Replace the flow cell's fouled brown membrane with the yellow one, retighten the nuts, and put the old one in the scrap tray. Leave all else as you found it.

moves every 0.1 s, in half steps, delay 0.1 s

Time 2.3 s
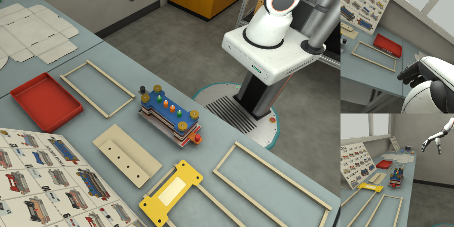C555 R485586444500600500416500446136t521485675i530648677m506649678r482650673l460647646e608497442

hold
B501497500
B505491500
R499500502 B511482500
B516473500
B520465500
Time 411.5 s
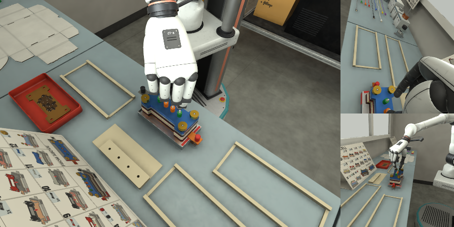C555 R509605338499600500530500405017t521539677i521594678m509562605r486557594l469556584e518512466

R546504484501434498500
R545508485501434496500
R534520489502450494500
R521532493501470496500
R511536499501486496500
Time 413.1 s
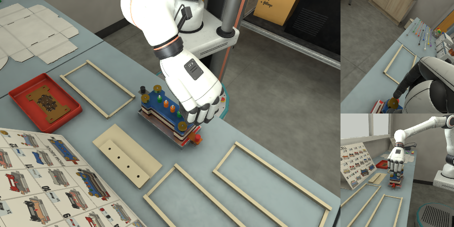C555 R520617333500600500578500437010t521544677i522588679m509562605r486557594l469556584e513520446

Rt502521493i503481493m500499495r500500496l501501496
Rt503527491i504475491m500500495r500500496
Rm500500495r500500496l501501496
Rt504527491i504476491m500500495r500500496l501501497
R499498504500504500500r500500496l500501497
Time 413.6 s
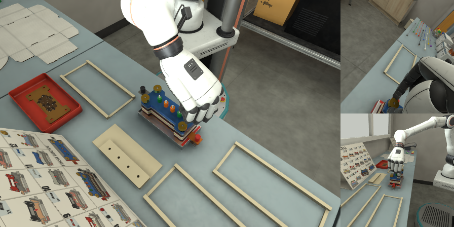C555 R520617333500600500578500437007t521546676i522586677m509562599r486557589l470557579e513520446

R499498504500520500500m500500496r500501496l500501497
R501498502498538499500m500500496r500501496l500501497
R501498502498552499500
R501496504500558500500i504476491m500500496r499501496l500501497
R501496504499556502500
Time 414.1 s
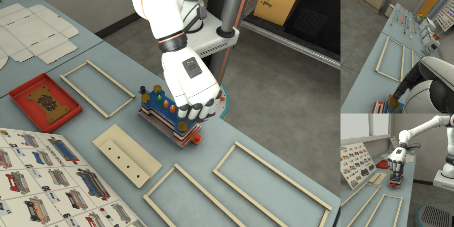C555 R520617334501600500555500416005t521548676i522586677m509562593r486558583l470559575e515517452

R501498502498550501500i504476491m500501497r499502498
R501498502498542501500m500502498r500502499l500500499
R501498504499538502500r500502499
R501498502499536502500i504476491
R501498502499536502500
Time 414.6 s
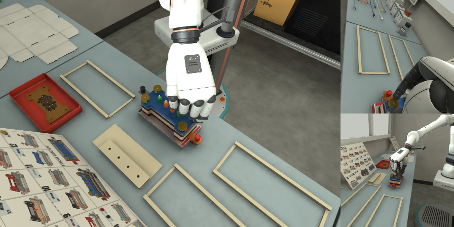C555 R520617334501600500515500401006t520548676i522586677m509564589r486561580l469559572e519513460

R501498502499538502500
R501498502499538502500
R501498502501538502500
R501498502501538502500
R501498502499536502500
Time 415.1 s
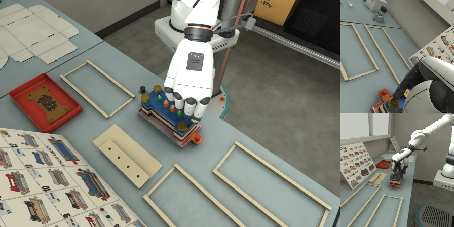C555 R520617334501600500479500402007t520547676i522587678m509564589r486561580l469559572e522513463

R501498502499538502500
R499500502501548502500
R500500500501560502500
R500498500501566502500
R499498502501556502500
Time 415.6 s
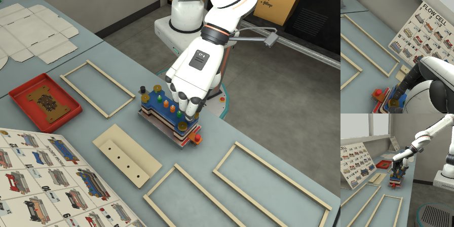C555 R520617334501600499437500422005t520548676i522586677m509564589r486561579l469559572e525514459

R499500502501542502500t506525492
R499500502501524502500
hold
hold
Rt504519494i503482494
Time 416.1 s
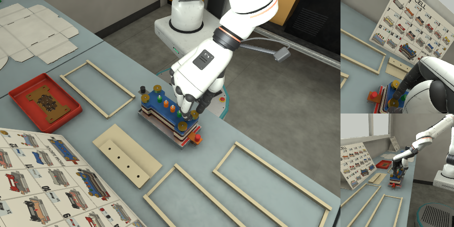C555 R520617334500600500419500441007t521547676i522586678m509564589r486561579l469559572e528516453

Rt501506499i501495499
R499498502t499500500i500501500
Rt500499500
Rt500499499i499501499
Rt501498499i500501499
Rt501494500i500505500m500500503r500499502l500499502
Rt501494500i500506500m500498507r500496505l500498505
Rt500496501i499504501m500496508r500497509l500498504
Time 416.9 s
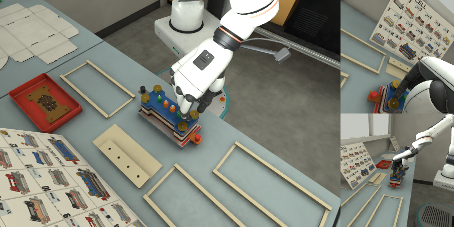C555 R520617334500600500419500441013t521543676i522591677m509564590r486561580l469559573e528516453

Ri499500500m500500507r500499506l501498507
R500494500m500501506r500500504l501500505
R500482500m499501506r500500503l500500504
R499470504i500499500m499499505r500500503l500500502
R496460507m500500503r500500503l500500502
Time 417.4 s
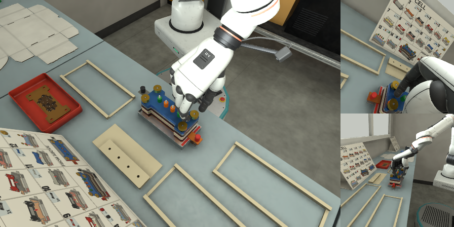C555 R520615334500600500419500441018t521538677i521594678m509562601r486558589l469557581e528516453

R488456513500496500500m500500503r500500503l501500502
R464462532500486500500m500501502
R440474552500476500500r500500502l501499501
R423488568500470500500
R418498573500470500500l500499501
